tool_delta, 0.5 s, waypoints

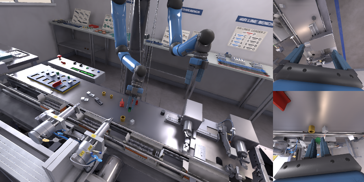R 30 534 581, -17 76 -63, 98 8 -17, 17. L 360 338 630, 2 98 -21, 82 10 56, 94. Base. Camera 1523, 7 58 81, 99 -12 0

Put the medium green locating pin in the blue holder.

R563332468536519466483 L500500500 B500500500
